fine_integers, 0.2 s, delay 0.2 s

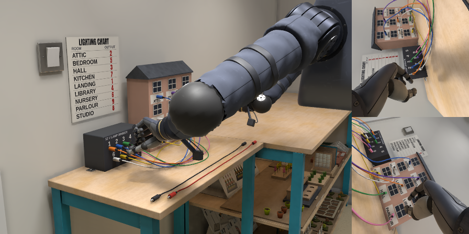R 574 -192 898, 82 -5 -56, 47 61 64, 6, tips 15 32 124, 15 62 126, 6 44 74, -10 40 66, -22 39 59. L 539 273 878, 73 41 -54, -56 81 -14, 5, tips 15 -32 125, 16 -62 125, 6 -44 74, -10 -40 66, -21 -39 59. Base. Camera -183 1057 1199, 57 -79 -21, -81 -58 -1
57353,-19223,89812,10040,19654,4649,595,1508,3187,12394,1524,6212,12569,628,4351,7414,-963,4013,6587,-2164,3928,5903,53908,27308,87827,-7185,20255,2012,550,1514,-3221,12459,1601,-6169,12501,609,-4372,7436,-995,-4017,6557,-2142,-3903,5935,0,0,0

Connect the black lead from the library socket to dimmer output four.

54639,-20988,88480,11532,19284,1435,595,1491,3171,12395,1493,6199,12564,618,4362,7409,-970,4062,6504,-2145,3939,5865,50482,28620,86900,-9391,19487,3882,599,1545,-3208,12460,1588,-6125,12490,599,-4391,7411,-999,-4016,6567,-2118,-3914,5908,0,0,0
